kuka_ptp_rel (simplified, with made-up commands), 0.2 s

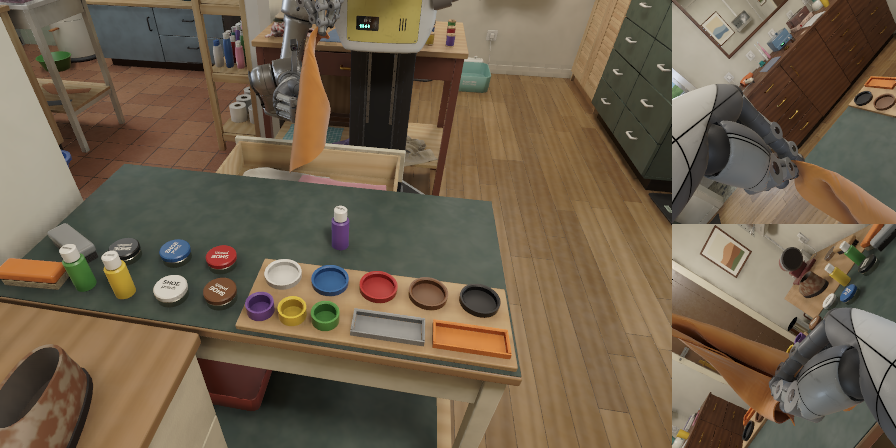R joints 6 13 2 125 -152 44 -94, 603 -126 975, 58 81 0, 81 -58 -11, 0, tips 20 55 130, 23 62 137, 6 45 131, -11 51 132. L joints 127 6 -99 63 100 -116 133, 638 -94 1152, 6 25 -97, -41 -88 -26, 0, tips 19 -51 133, 28 -57 137, 6 -46 132, -11 -51 131. Torso joints 651. Base. Camera 1506 62 1376, -77 -11 -63, -15 99 0

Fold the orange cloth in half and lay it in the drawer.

R: GRIP(0.4)
R: SET_index({index_x -0.8, index_y -2.0, index_z -1.1})
